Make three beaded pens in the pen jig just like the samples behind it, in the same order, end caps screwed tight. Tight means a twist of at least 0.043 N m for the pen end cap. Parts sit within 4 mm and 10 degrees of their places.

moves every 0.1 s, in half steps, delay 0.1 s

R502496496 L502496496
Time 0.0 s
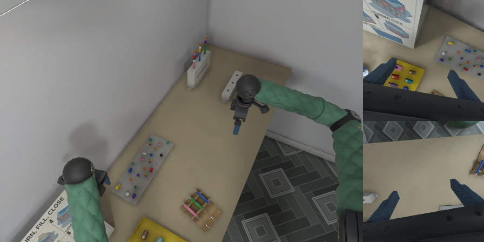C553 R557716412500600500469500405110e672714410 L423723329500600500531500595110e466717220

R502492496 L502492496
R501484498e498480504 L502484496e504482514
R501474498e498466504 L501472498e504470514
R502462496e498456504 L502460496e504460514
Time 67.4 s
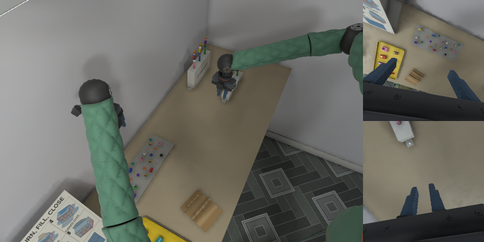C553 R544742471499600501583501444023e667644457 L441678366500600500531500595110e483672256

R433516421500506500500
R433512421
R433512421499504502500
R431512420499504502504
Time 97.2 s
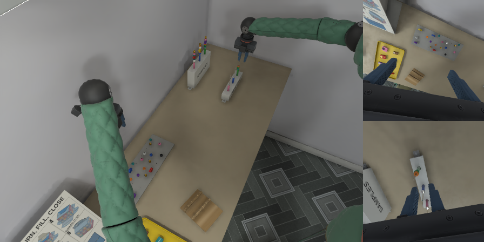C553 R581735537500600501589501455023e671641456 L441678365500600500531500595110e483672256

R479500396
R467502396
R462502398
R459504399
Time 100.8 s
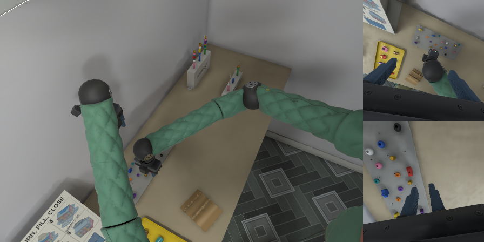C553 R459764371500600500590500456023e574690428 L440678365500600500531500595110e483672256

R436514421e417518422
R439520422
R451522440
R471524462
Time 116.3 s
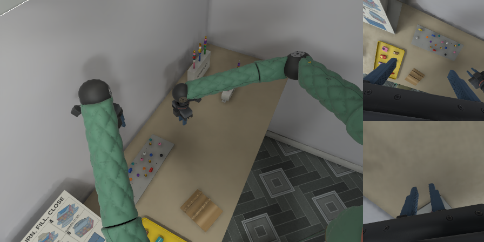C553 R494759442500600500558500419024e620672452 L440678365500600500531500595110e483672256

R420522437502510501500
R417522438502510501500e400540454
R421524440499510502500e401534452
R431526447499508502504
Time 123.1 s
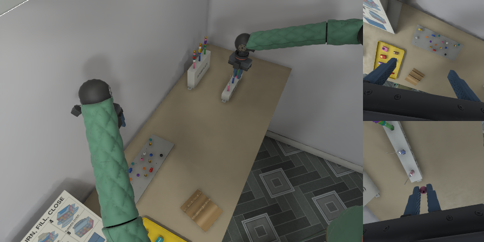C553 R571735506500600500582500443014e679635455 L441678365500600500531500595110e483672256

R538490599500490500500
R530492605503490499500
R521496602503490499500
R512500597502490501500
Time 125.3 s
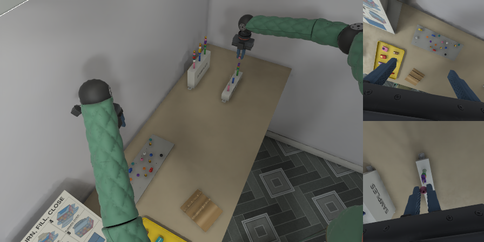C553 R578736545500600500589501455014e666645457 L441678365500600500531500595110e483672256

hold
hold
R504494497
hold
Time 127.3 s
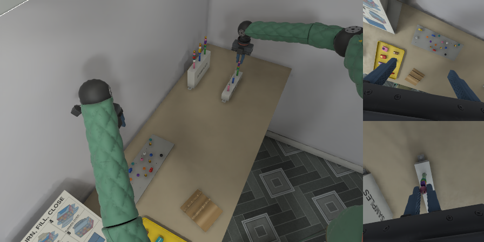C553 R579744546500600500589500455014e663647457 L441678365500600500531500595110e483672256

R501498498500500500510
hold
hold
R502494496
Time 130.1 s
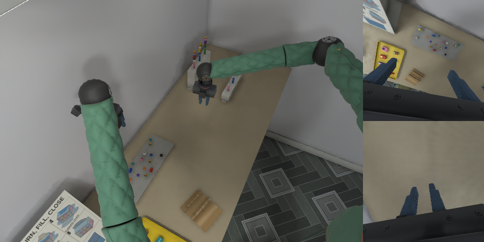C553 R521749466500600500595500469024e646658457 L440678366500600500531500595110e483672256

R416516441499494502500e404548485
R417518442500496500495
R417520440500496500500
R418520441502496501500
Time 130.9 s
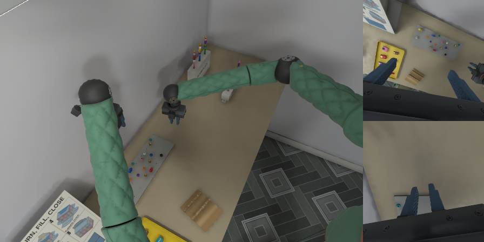C553 R484759441500600500597500475023e610675450 L440678365500600500531500595110e483672256

R419520443502496501500
R417518442501496503500
R419522443499496502500
R425524449500496500500
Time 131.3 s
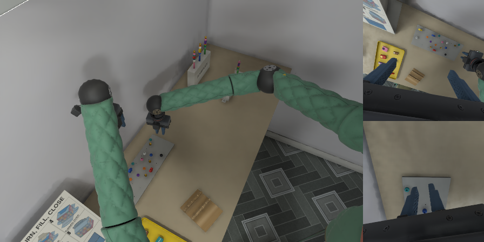C553 R465764429500600500598500478023e592680441 L440678365500600500531500595110e483672256

R443524458502496501500
R465524472
R485518485
hold
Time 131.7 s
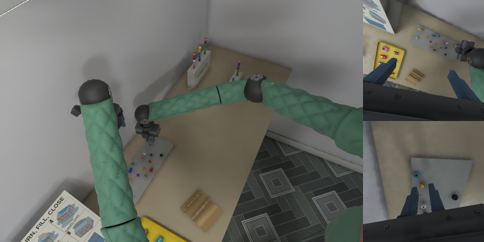C553 R454771422500600500598500480023e579685433 L440678365500600500531500595110e483672256

hold
R501496498
hold
R500502496
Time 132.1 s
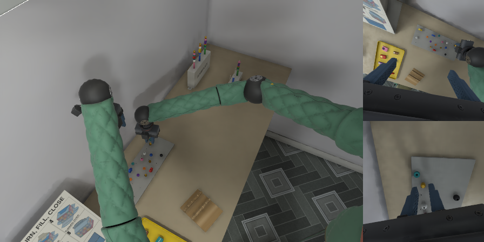C553 R454771422499600500598501480023e578686432 L441678365500600500531500595110e483672256

R500512496
R499518497
R499520497
R501516498
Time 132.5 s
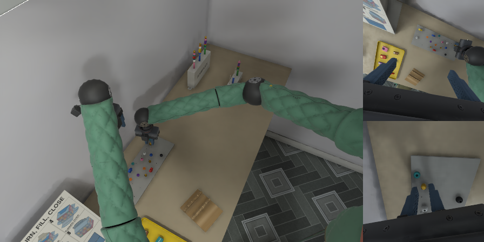C553 R453775421499600500598501480023e577687431 L440678365500600500531500595110e483672256

R501506498
R501498498
hold
R502496496500500500486
hold
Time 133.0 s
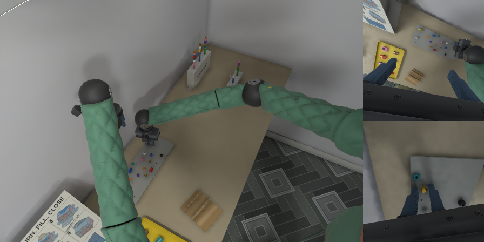C553 R453777421499600500598501480023e577688430 L441678365500600500531500595110e483672256

hold
hold
R501492498e480498487
R503474499500500500497
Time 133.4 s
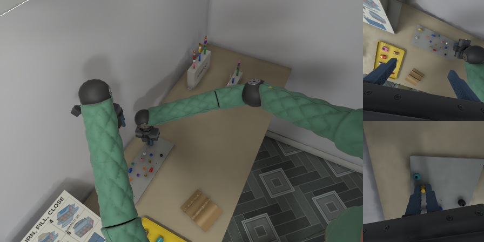C553 R453777421499600500598501480011e577689430 L440678365500600500531500595110e483672256

R503454499500500500497
R504452497500500500497
R502456496500500500497
R500472496500500500497
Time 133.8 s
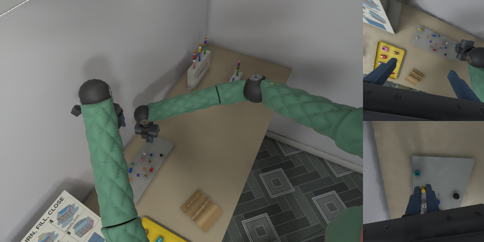C553 R453769422499600500598501480011e578685432 L441678365500600500531500595110e483672256

hold
hold
hold
hold
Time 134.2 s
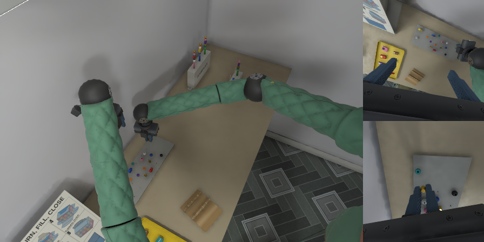C553 R453767421499600500598501480011e578684433 L440678365500600500531500595110e483672256

hold
R521490511
R543484525500498500500
R566476542500496500500
R580472549500496500500
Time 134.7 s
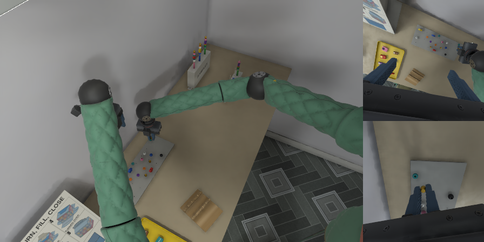C553 R458766424500600500598500481011e583683436 L440678365500600500531500595110e483672256

R588470556500496500500e566478537
R589472554500496500500
R588472556500496500500
R592474558501496498500
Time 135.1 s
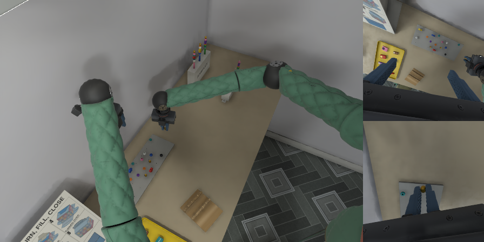C553 R476760436499600500599501484011e600677446 L441678366500600500531500595110e483672256

R587470558500494500500
R587470558
R588470556498496499500
R591468555501496498500
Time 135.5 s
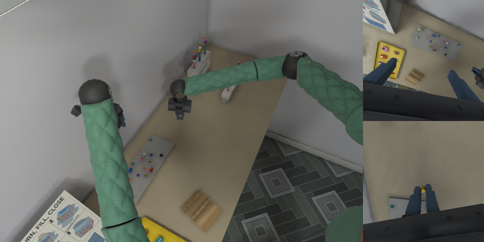C553 R495755449499600500599501487011e620670453 L440678365500600500531500595110e483672256

R589470554501496498500e562464515
R588474551498496499500
R588472556500496500500
R585474552500494500500
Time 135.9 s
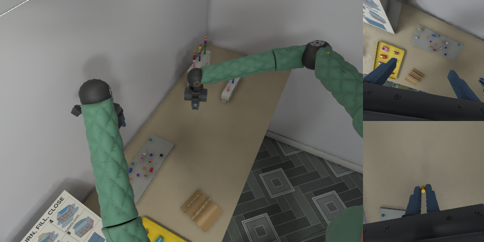C553 R515749462499600500600501490011e638661457 L441678366500600500531500595110e483672256

R587474553
R587472553500496500500
R590470557500496500500
R586470555500496500500
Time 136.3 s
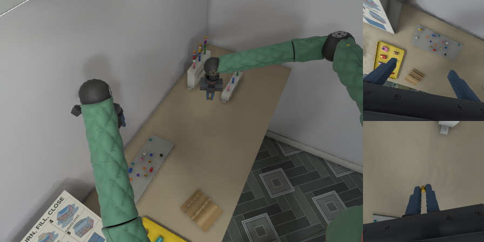C553 R534744475499600500600501494011e656652458 L441678366500600500531500595110e483672256

R587470558501496498500
R586472559
R583476562500496500500
R581476566500496500500
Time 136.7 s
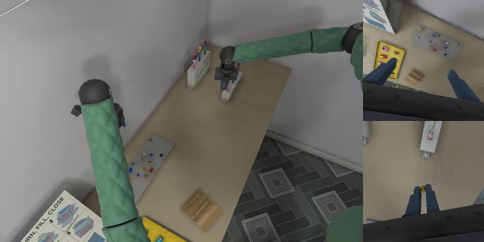C553 R553739488500600500600500497011e670642457 L441678365500600500531500595110e483672256

R577476573500496500500
R570478578500494500500
R559482586500494500500
R546486592500496500500
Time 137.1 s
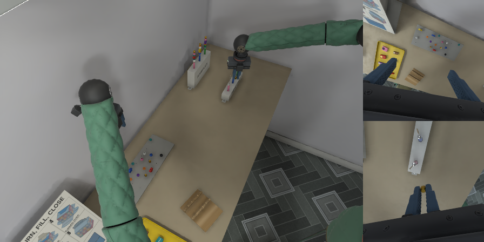C553 R569735504499600500600501501011e679635455 L441678365500600500531500595110e483672256

R538490599501496498500
R532494601501496498500
R521498597502496501500
R513498595502496501500
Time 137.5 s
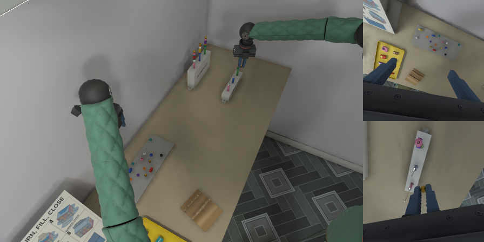C553 R577733526500600499600500504011e676637455 L440678366500600500531500595110e483672256

R503500574503496499500
R498500551e436540509
R499498522
R499492506
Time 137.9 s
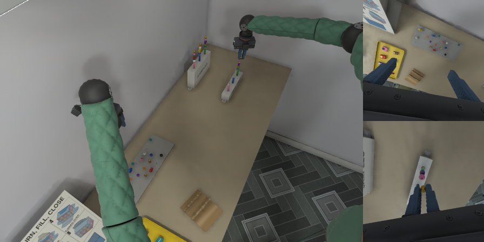C553 R579735543500600499600500507011e668643457 L440678366500600500531500595110e483672256

hold
hold
hold
hold
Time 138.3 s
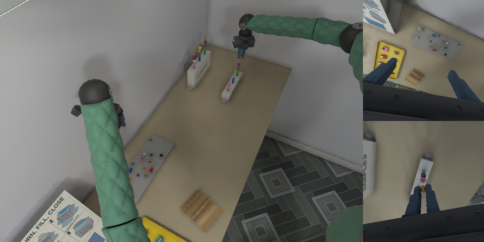C553 R579734544500600500600500507011e667643457 L441678365500600500531500595110e483672256

hold
R503506504
R502516508
R503512504
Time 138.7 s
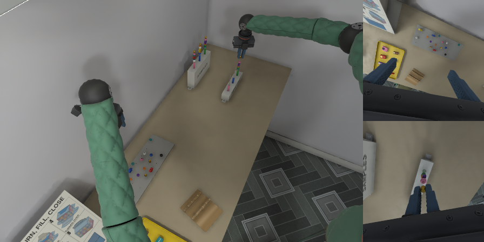C553 R579735545500600500600500507011e666644457 L441678366500600500531500595110e483672256

R503502499500498500500
hold
R502494496
hold
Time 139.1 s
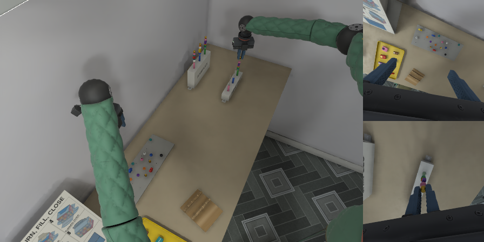C553 R579737546500600500600500507011e665645457 L441678366500600500531500595110e483672256

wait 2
R500498496
R501502494
R502504492
R502502492
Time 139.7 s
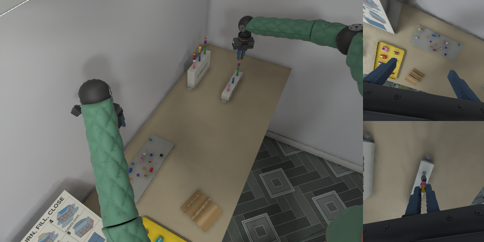C553 R579738546500600500600500507011e665645457 L440678366500600500531500595110e483672256

R501500494
R500500496
R501500498
hold
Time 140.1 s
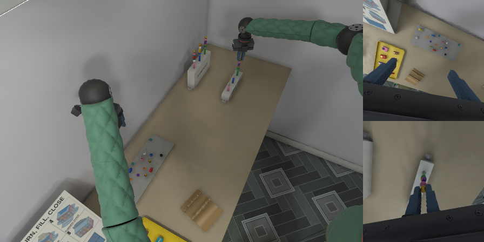C553 R579739545500600500600500507011e665645457 L441678365500600500531500595110e483672256

hold
hold
hold
R504498497
R503500499500508500500
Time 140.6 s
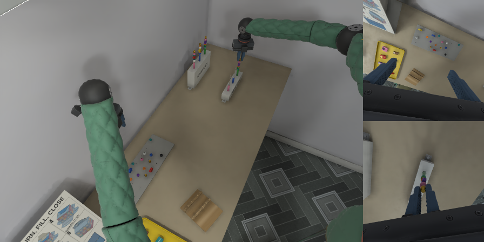C553 R579740545500600500600500507011e665645457 L441678366500600500531500595110e483672256

R503500499500546500500
R504500497500586500500
R504500497502604501500
R504500497500608500500
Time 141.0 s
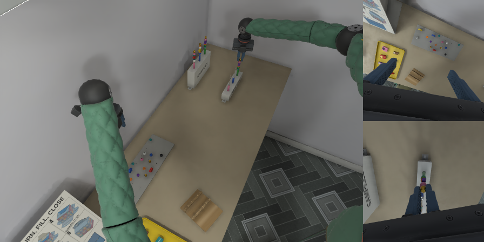C553 R579740545500600500597500475011e665646457 L441678365500600500531500595110e483672256

R502500496500608500500
R501500498500606500500
R501500498500608500500
R502500496500610500500e469514504
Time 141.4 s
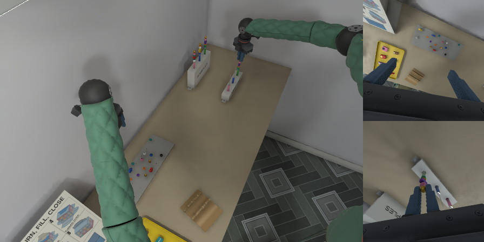C553 R579740545500600500549500413011e665646457 L441678365500600500531500595110e483672256

R503498495500606500500
R502498496502604501500
R504498497500606500500
R504498497499606502500
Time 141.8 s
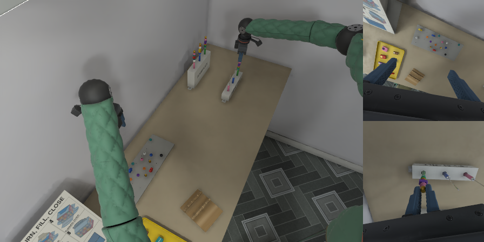C553 R579740545500600501470501405011e665645457 L441678366500600500531500595110e483672256

R502498496500606500500
R502496496500606500500
R502496496500608500500
R504496497500608500500
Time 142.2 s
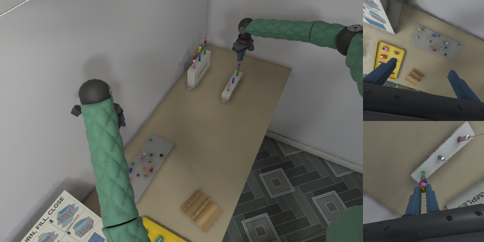C553 R579740545500600500411501455011e665646457 L441678365500600500531500595110e483672256

R502496496500606500500
R502498496502608501500
R502498496502606501500e471512503
R502498496499608502500
